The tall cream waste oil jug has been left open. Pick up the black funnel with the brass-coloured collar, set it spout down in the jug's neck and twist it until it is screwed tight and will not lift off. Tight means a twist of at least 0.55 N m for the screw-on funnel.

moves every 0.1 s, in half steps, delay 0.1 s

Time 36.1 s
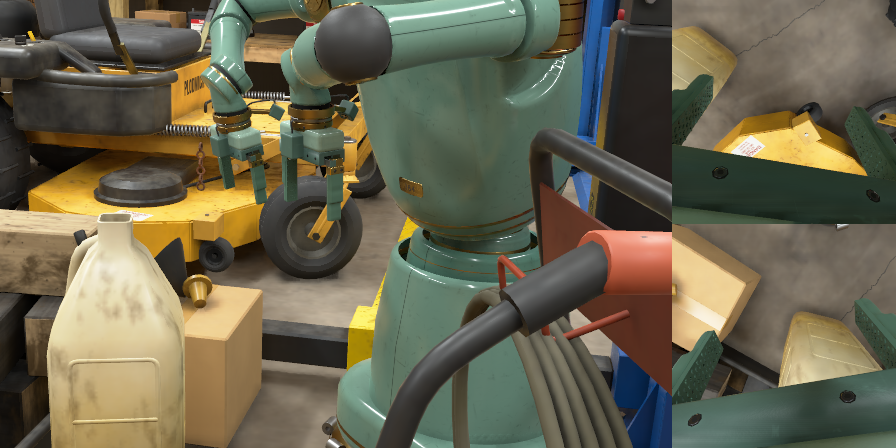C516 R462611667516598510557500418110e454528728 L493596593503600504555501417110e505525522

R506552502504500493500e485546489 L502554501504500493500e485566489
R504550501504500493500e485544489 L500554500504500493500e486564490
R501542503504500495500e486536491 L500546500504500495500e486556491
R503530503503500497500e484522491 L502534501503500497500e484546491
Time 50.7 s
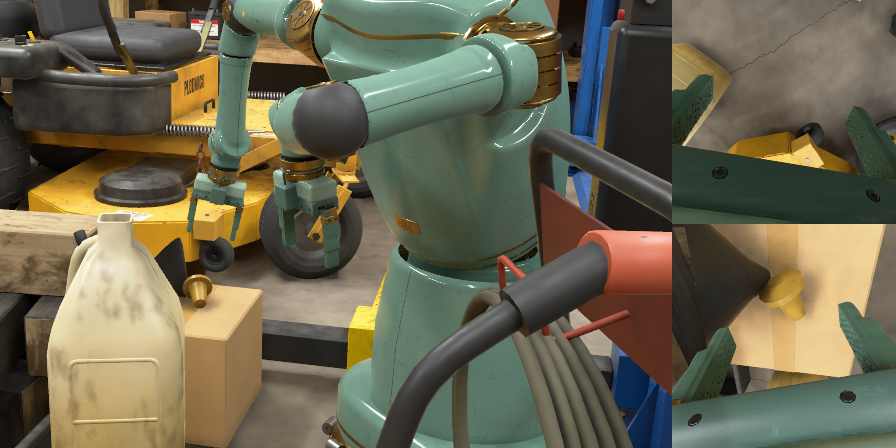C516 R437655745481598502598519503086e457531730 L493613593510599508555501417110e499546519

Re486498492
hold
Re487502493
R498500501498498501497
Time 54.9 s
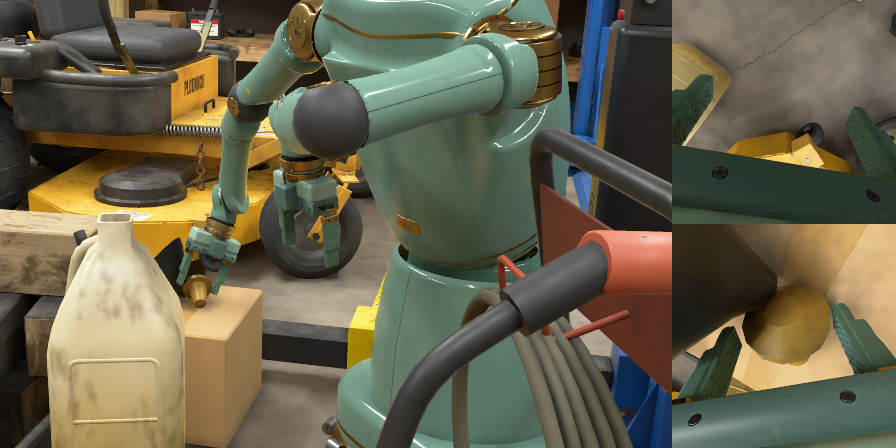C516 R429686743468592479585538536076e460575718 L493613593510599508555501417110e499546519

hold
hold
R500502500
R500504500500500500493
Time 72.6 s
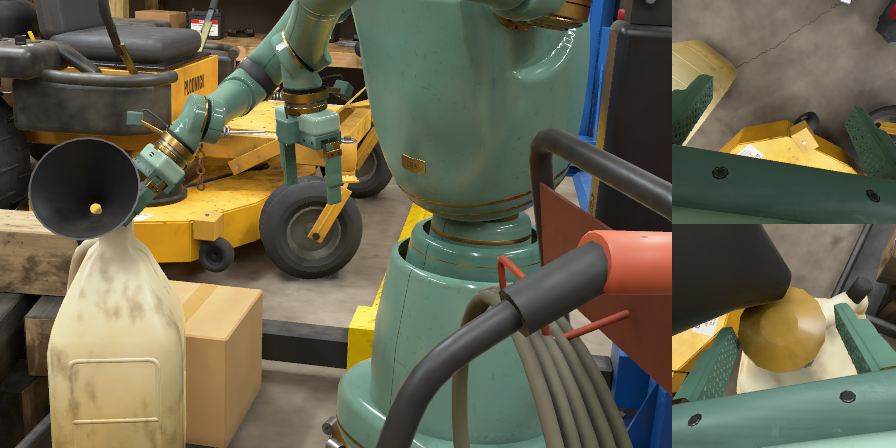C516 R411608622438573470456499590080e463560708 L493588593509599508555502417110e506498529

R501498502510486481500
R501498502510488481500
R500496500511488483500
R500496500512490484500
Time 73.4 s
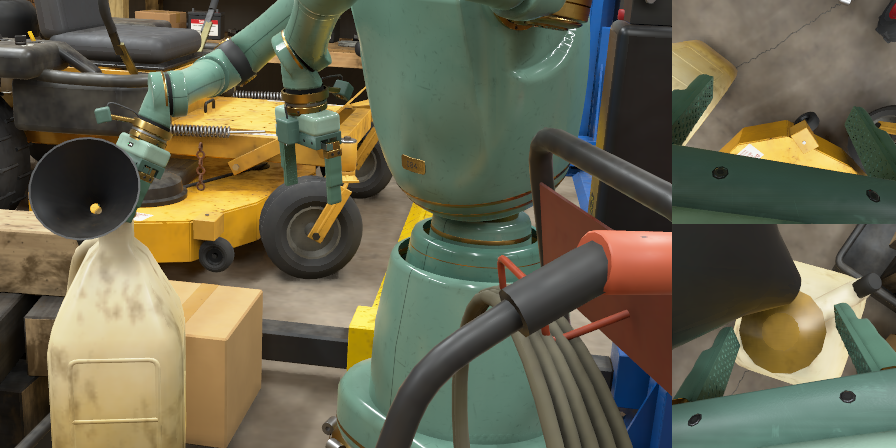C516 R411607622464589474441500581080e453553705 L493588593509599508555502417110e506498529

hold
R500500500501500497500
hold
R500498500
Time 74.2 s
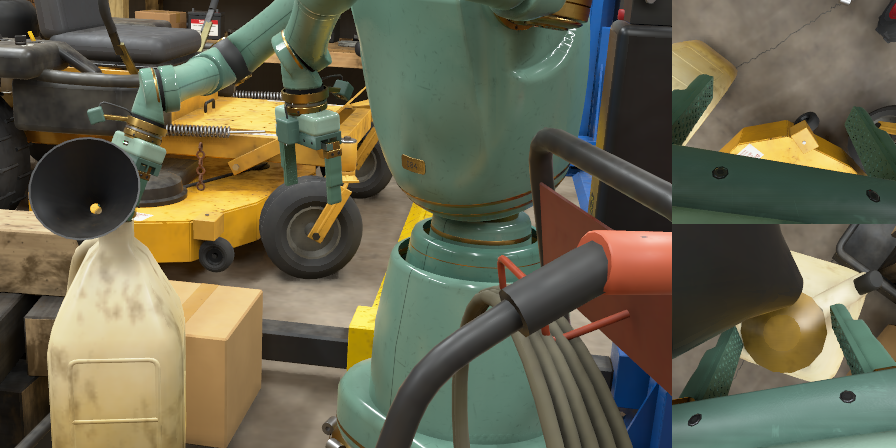C516 R411607622468592476441500580074e452553704 L493588593509599508555502417110e506498529

hold
R501498502501502502493
hold
R501500502500500500500
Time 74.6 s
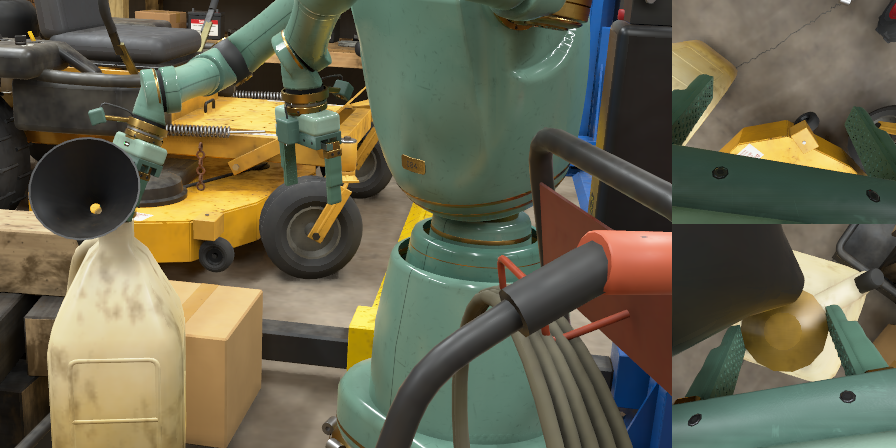C516 R412607622468592476441500581067e452553704 L493588593509599508555502417110e506498529

hold
R501500502500500500460
R501500502500500500460
R500500500500500500490
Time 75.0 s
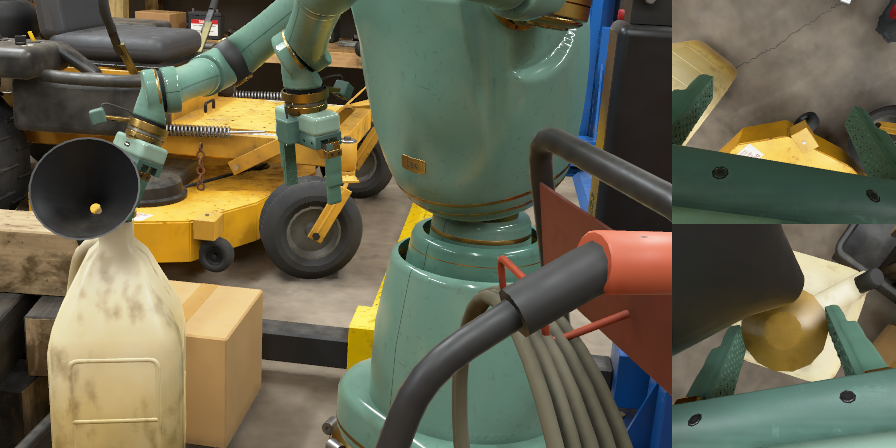C516 R412607622468592476441500581066e452553704 L493588593509599508555502417110e506498529

R500500500500500500490
R500500500500500500490
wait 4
R501498502500516500500
R501498502500532500500
R501500502500538500500
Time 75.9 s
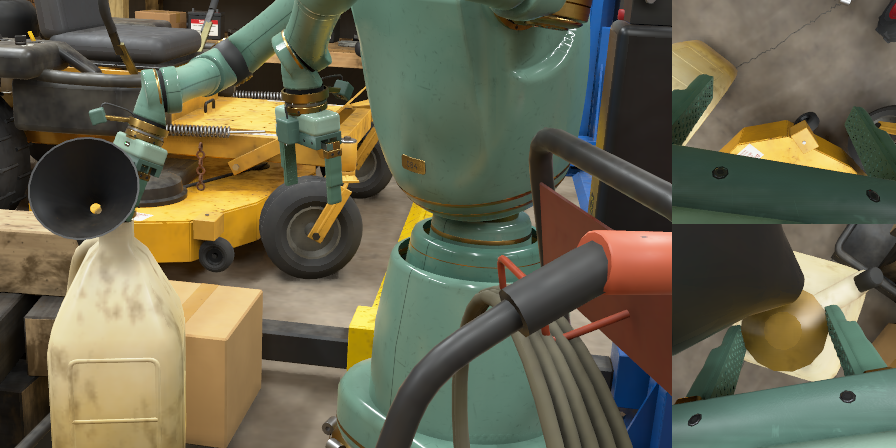C516 R412607622467592478444500583066e452553703 L493588593509599508555502417110e506498529

R500500500500536500500
R502500499500536500500
R500500500500536500500
R500500500500522500500
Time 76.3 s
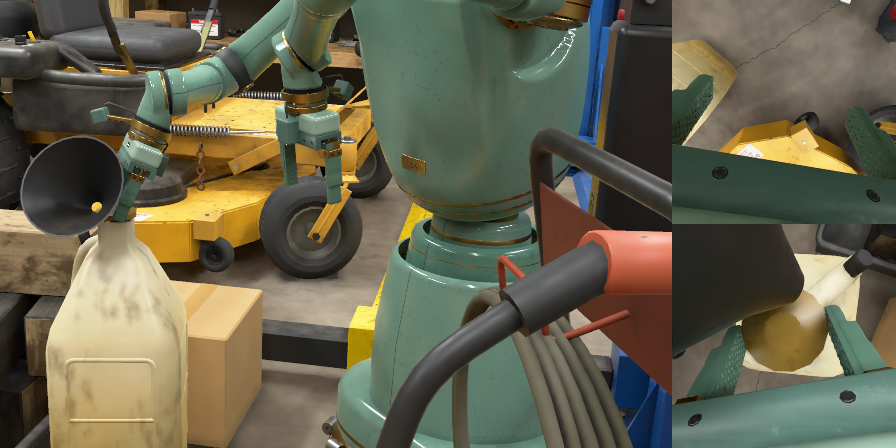C516 R412607622462592488469500595066e453557699 L493588593509599508555502417110e506498529

hold
hold
R500502500500516500500
R500502500500532500500
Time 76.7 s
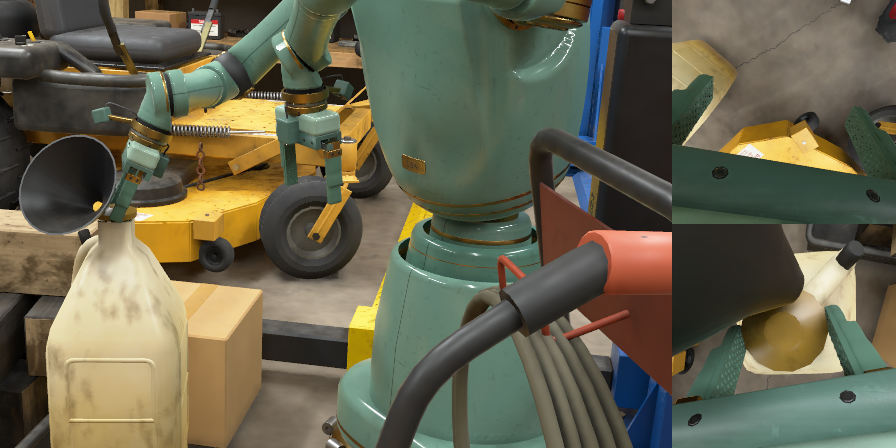C516 R412607622461592491479500598066e453559697 L493588593509599508555502417110e506498529

R499502498500538500500
R499502498500538500500
R500502500500538500500
R501502502500534500500
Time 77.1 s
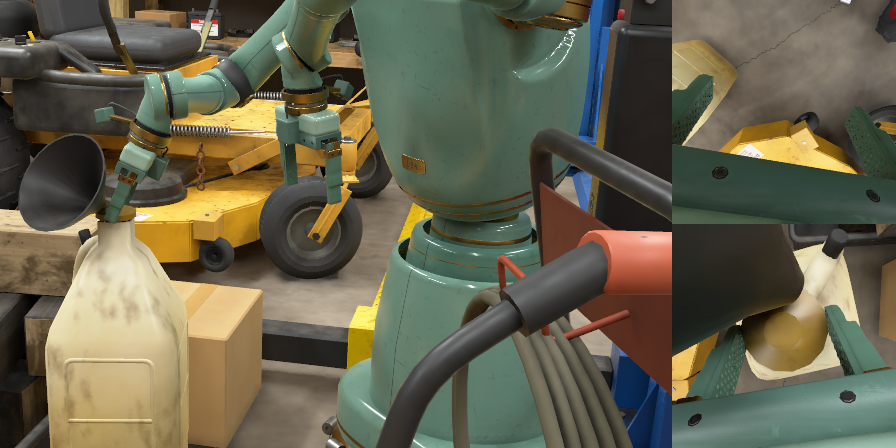C516 R412607622460592502504500600066e454562690 L494588593509599508555502417110e506498529

R501500502500522500500
hold
hold
R501500502500518500500
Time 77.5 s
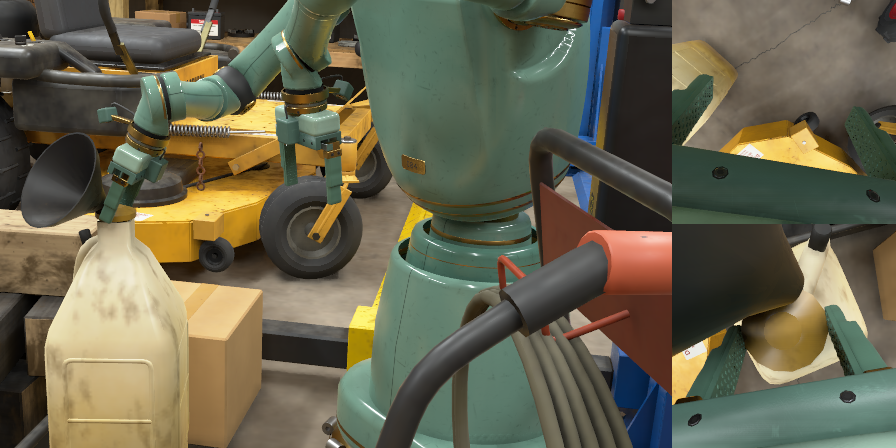C516 R412607622461592508520500598066e454564687 L493588593509599508555502417110e506498529

R501500502500532500500
R500502500502536499500
R501502502500538500500e515518460
R501502502500538500500
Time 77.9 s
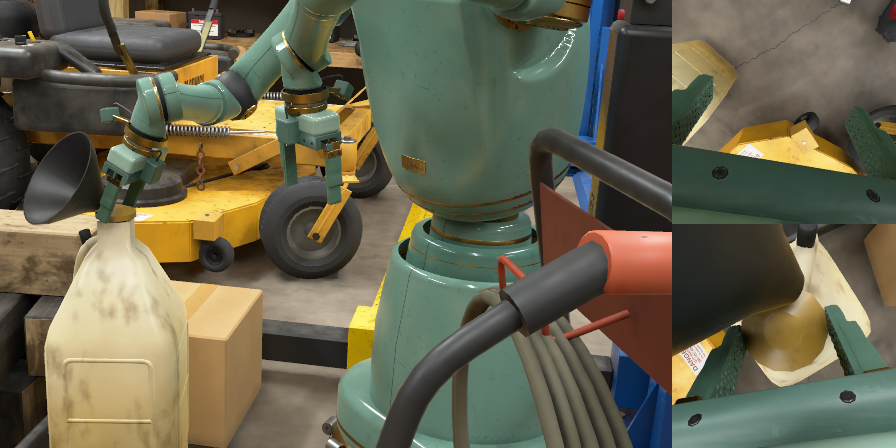C516 R412607622463592515538500593066e455566682 L493588593509599508555502417110e506498529

R500502500502534499500
R500500500502522499500
hold
R501500502
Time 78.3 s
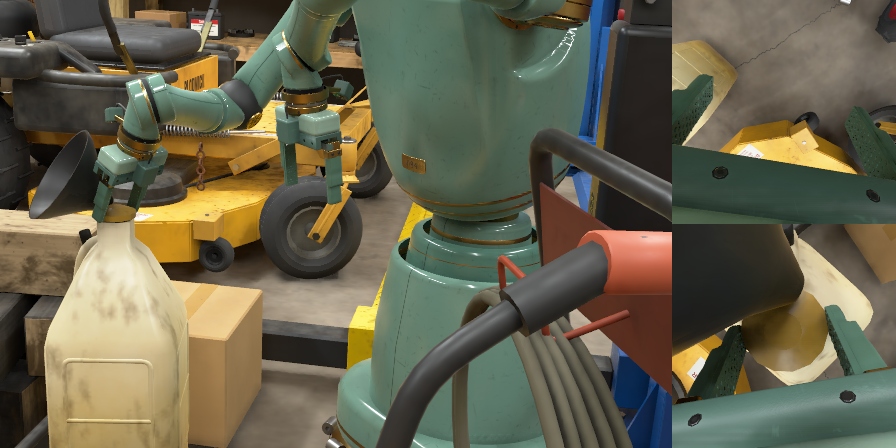C516 R412608622468592523558500582066e458569675 L493588593509599508555502417110e506498529

hold
R501500502500504500500
R501500502500516500500
R501500502502530499500
R501500502502536499500
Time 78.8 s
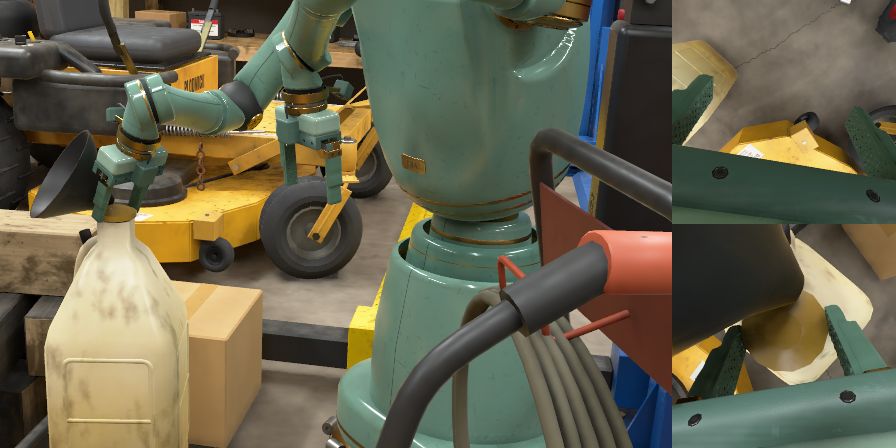C516 R412608622469592525562500578066e459570673 L493588593509599508555502417110e507498529

R501500502502538499500
R503500501502538499500
R503500501502534499500
R502502499502522499500
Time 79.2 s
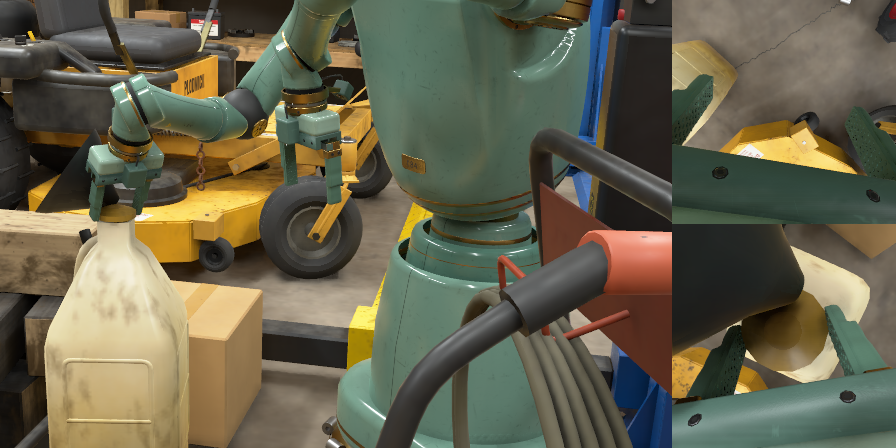C516 R412608622477592532581500558066e462572665 L493588593509599508555502417110e506498529

hold
hold
R500500500
Re477486517
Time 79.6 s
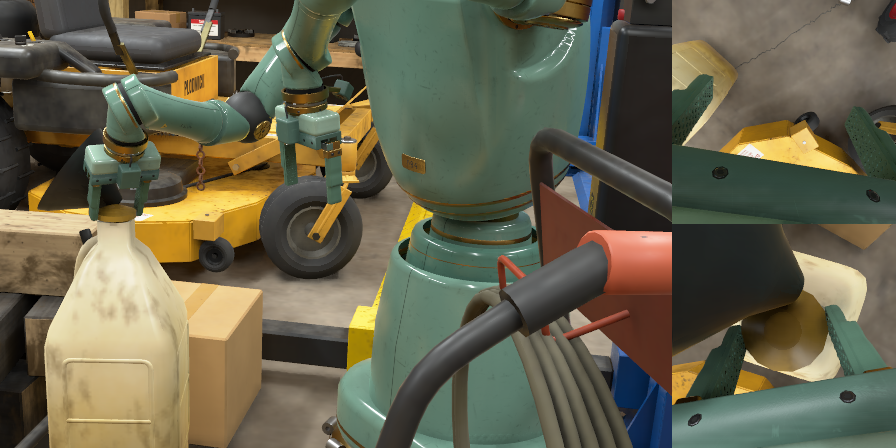C516 R412608622480592535587500550066e463572662 L493588593509599508555502417110e506498529

Re454470532
Re445460537
Re443452533
Re447448529
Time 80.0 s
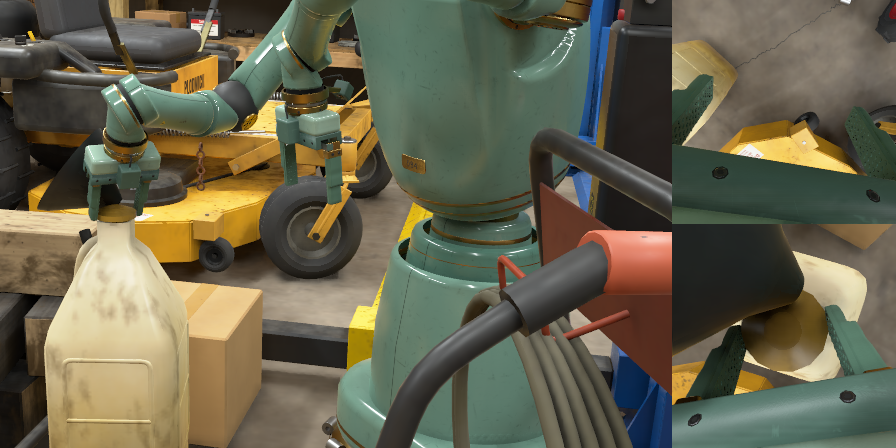C516 R412608622480591535587500550066e455567667 L494588593509599508555502417110e507498529

Re449446523
R502500499e452444517
Re456444510
Re460442506
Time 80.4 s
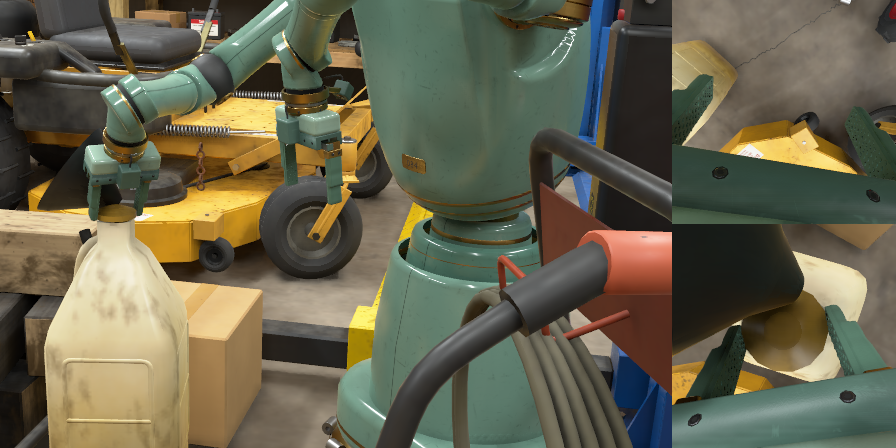C516 R412608622480591535587500550066e444556672 L494588593509599508555502417110e506498529

R500500500499500498500e463442504
Re467442498
R502500499e469444494
Re475446491
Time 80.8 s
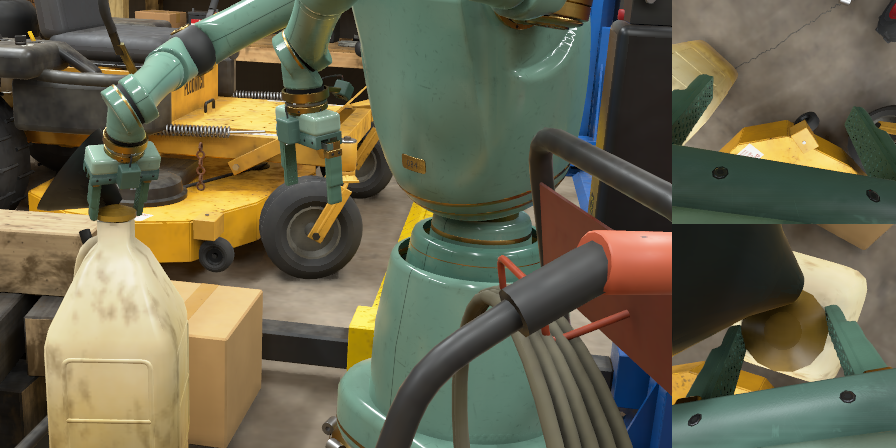C516 R412608622480591535587500550066e436543672 L494588593509599508555502417110e506498529

hold
R500500500e494486497
hold
hold
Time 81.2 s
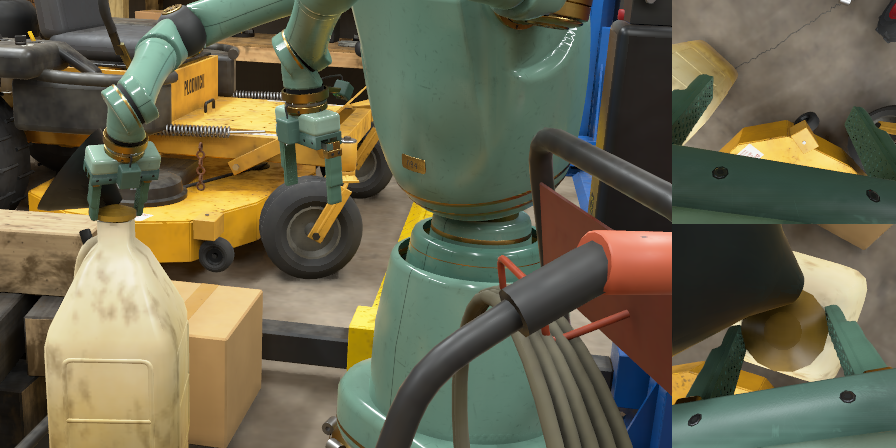C516 R412608622480592535587500550066e433536671 L494588593509599508555502417110e506498529

hold
R500500500499514498500
R501500502499530498500
R502500499499538498500
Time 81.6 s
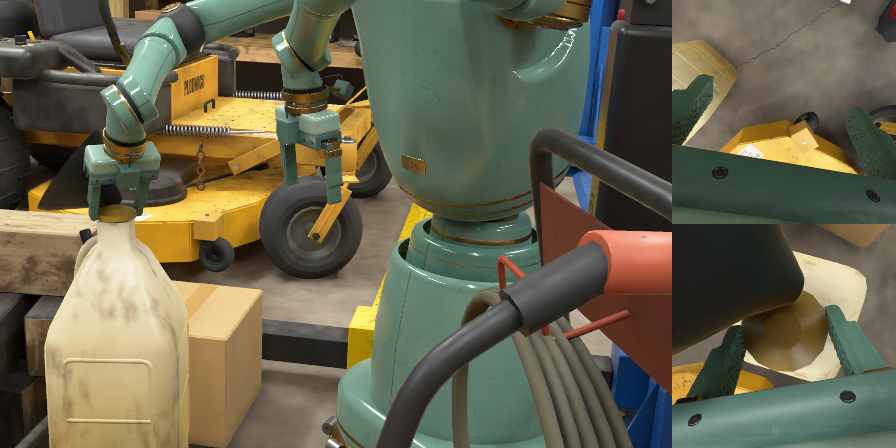C516 R412608622481592535588500547066e432536671 L494588593509599508555502417110e506498529

R502500499502538499500
R502500499502538499500
R501500502499534498500
R501500502499522498500
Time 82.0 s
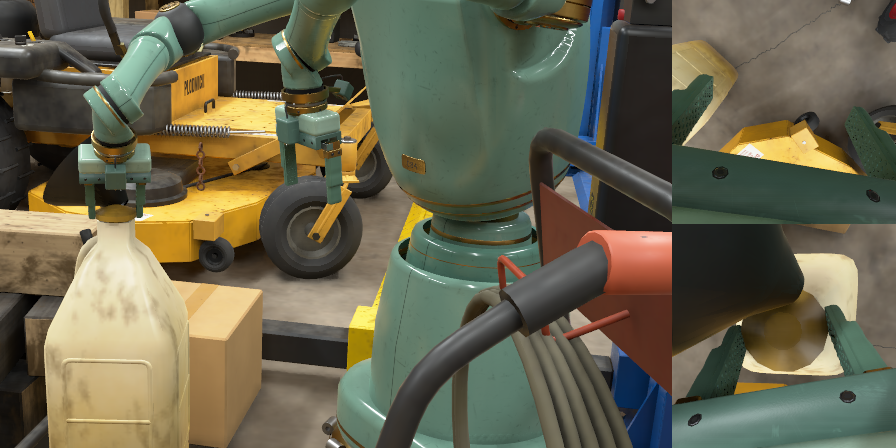C516 R412608622492592539598500520066e432535667 L493588593509599508555502417110e506498529

hold
hold
R500498500502516499500
R500498500502530499500
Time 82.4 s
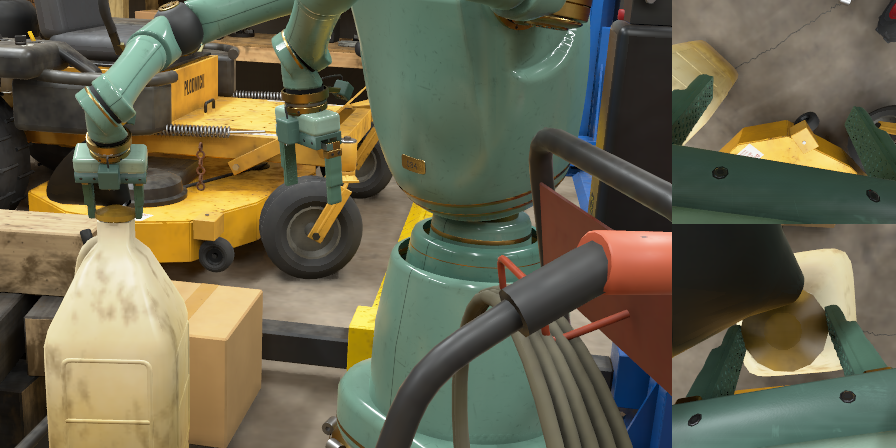C516 R412608622496592540599500511066e432535666 L493588593509599508555502417110e506498529

R501498502501536497500
R501498502499536498500
R501498502499538498500
R501498502501536497500
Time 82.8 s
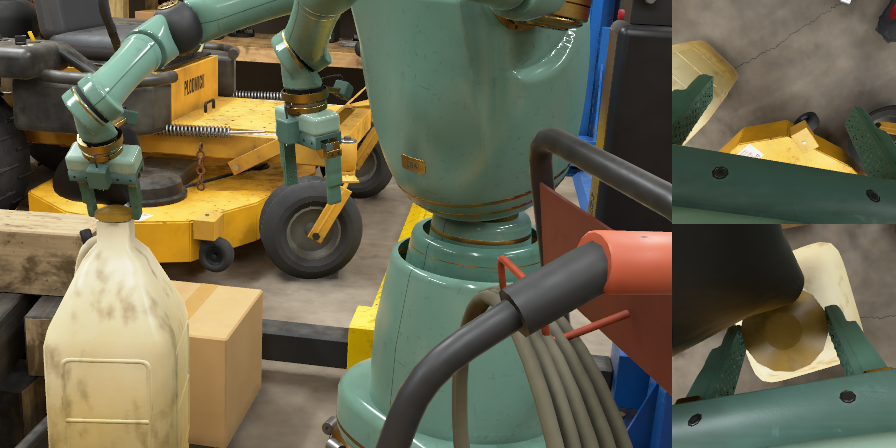C516 R412608622506592539599500486066e432534665 L493588593509599508555502417110e506498529

R504498500501522497500
R504498500
R502498499
hold
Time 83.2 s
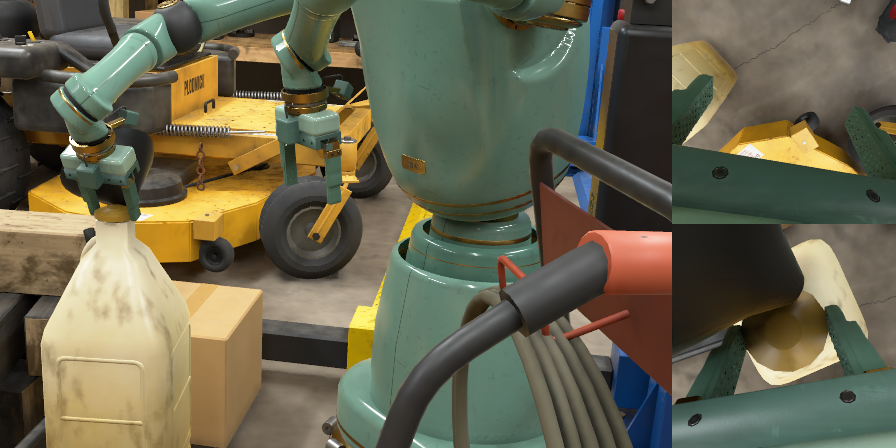C516 R412608622512592538595500469066e432534664 L493588593509599508555502417110e506498529

R502498499499502498500
R502498499499514498500
R502498499499530498500
R502498499499536498500
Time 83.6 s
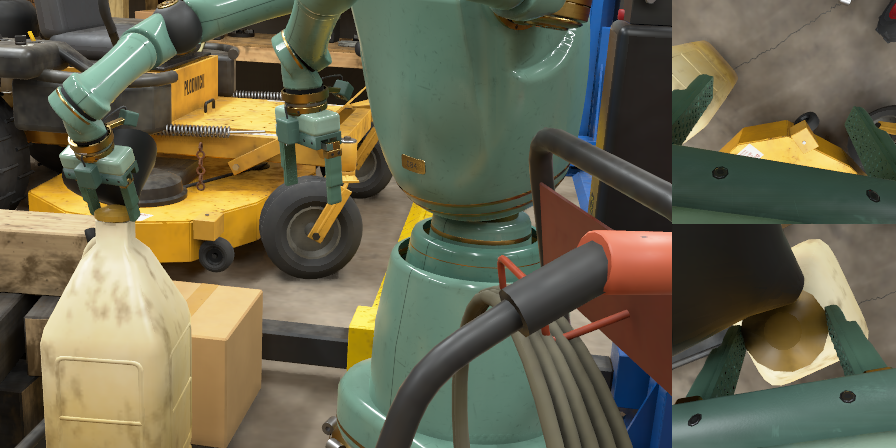C516 R412608622515592537593500462066e432534664 L493588593509599508555502417110e506498529

R503498501499538498500
R503498501499538498500
R503498501499536498500
R502498499499522498500
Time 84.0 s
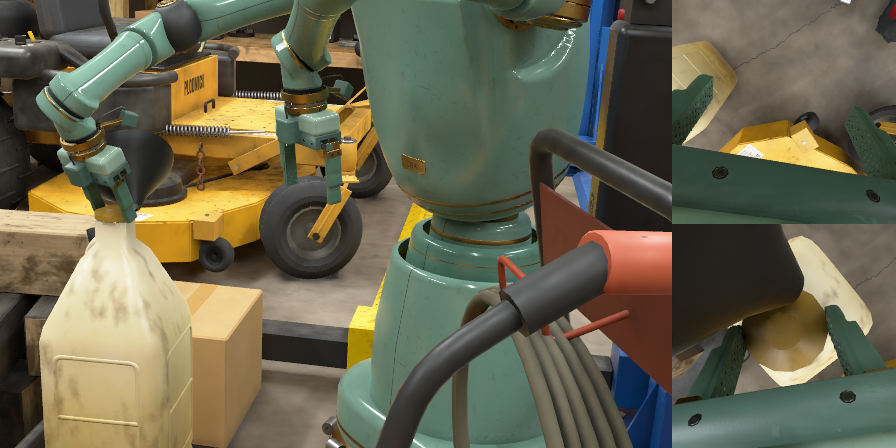C516 R412608622525592532579500438066e432533664 L493588593509599508555502417110e506498529

R500498500499508498500
hold
hold
R503498501499514498500
R502498499499530498500
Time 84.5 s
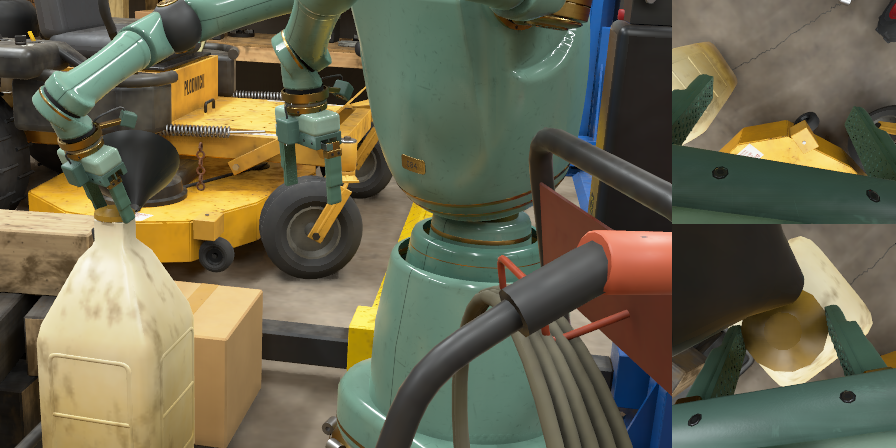C516 R412608622527592530574500433066e432533664 L493588593509599508555502417110e506498529

R502498499499538498500
R502498499499538498500
R502498499500538500500
R501498502500534500500
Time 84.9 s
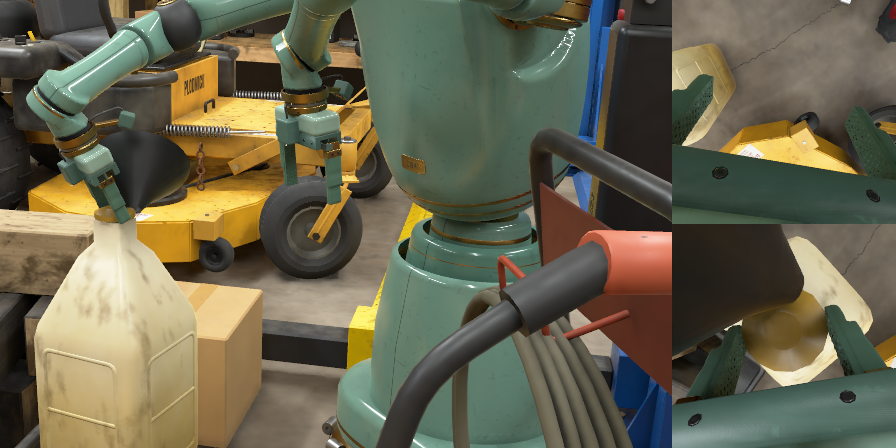C516 R412608621534591522555500417066e431533666 L493588593509599508555502417110e506498529

R501498502500522500500
hold
R502498499
hold
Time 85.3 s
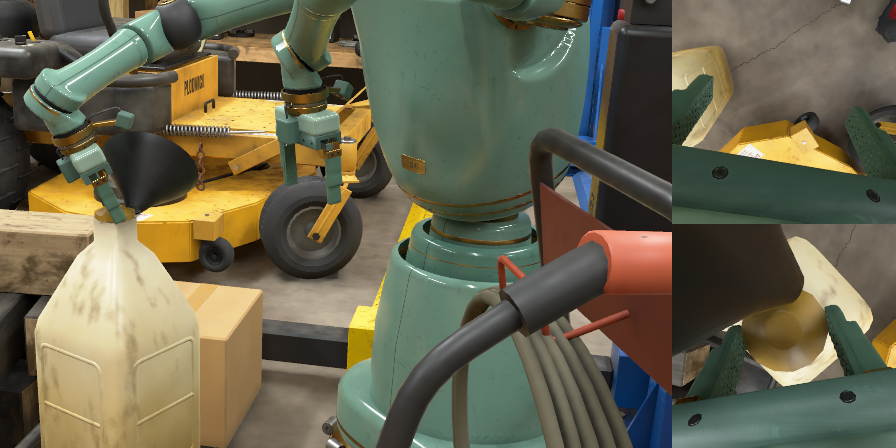C516 R412608622537591516540500409066e431533668 L493588593509599508555502417110e506498529

hold
L501502502
R502496499e494500506 L501508502e494500506
Re490504510 L500516500e489504506
Re487508514 L502522499499500498500e488512502
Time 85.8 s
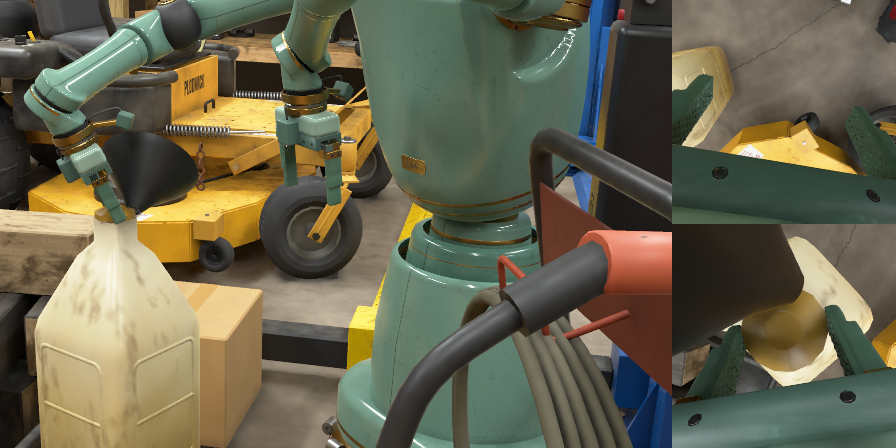C516 R412608622537591516541500409066e431533668 L493589593509599508555502417110e506498529

Re486512517 L502524499e487520500
Re484514518 L501528502e486524499
R499494498e483516518 L501532502e484528500
Re481518519 L501536502e480530497
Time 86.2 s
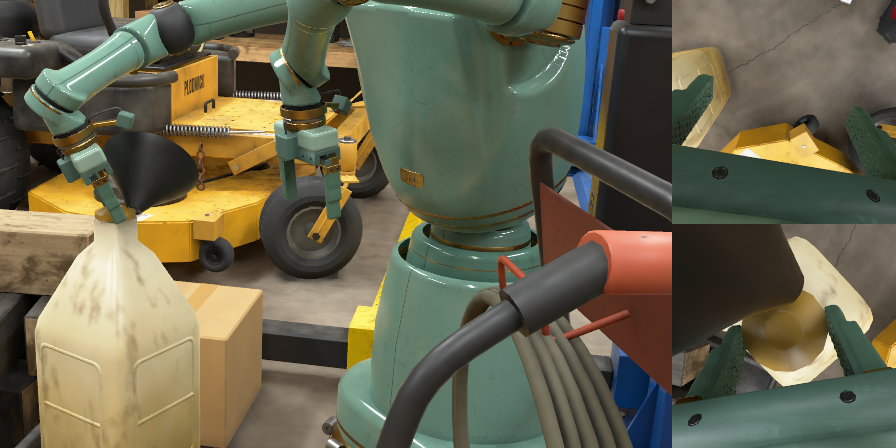C516 R412608622537591516541500409066e428535672 L493595593510599508555501417110e503502530

Re480518518 L502540499e481532499
Re483518518 L502542499e479534500
Re482518517 L500540500502500499500e479534500
R502496499e482520517 L501540502e479536500
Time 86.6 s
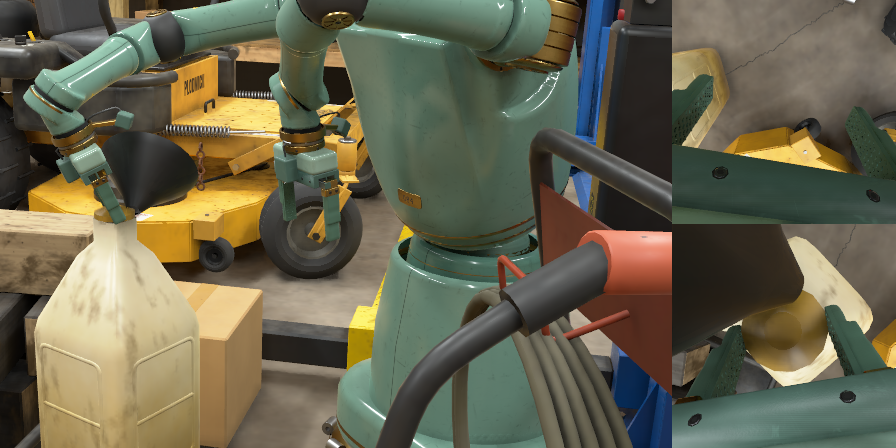C516 R412608622537591516540500409066e424539675 L493604593510599508555501417110e498509530

Re483520514 L503538501e479534500
Re486520512 L503536501e480532502
Re488518511 L502534499e481528503
Re490516510 L500530500498500501500e484522504
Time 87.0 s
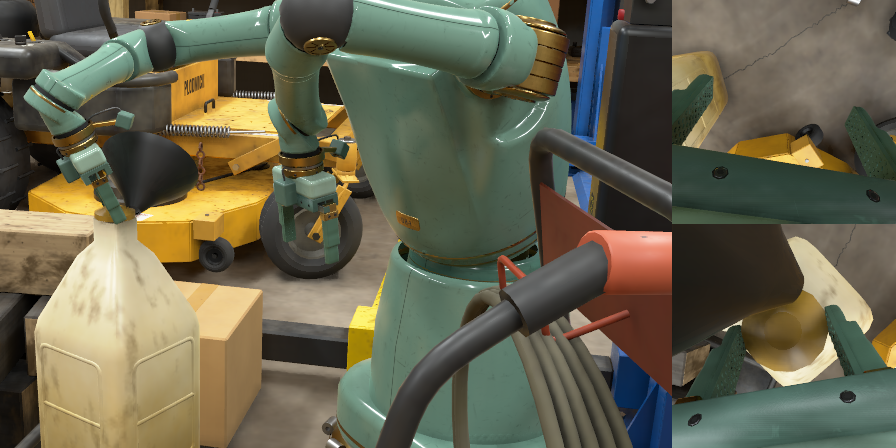C516 R412608622537591516541500409066e420544678 L493613593511599509555501417110e494517530

R502498499e490514507 L500526500e486522503
Re492510507 L503522501502500499500e490522499
L503518501e493520495
R500500500 L501512502e495516496
